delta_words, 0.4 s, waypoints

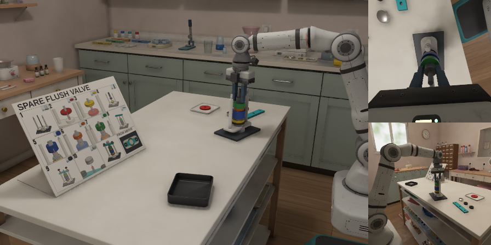R 226 446 1453, 0 100 0, 71 0 -70, 28. Base. Camera 597, 0 35 93, 100 0 0

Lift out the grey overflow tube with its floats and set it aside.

R right 1 up 3 tipaway 0 close 28 B500500500
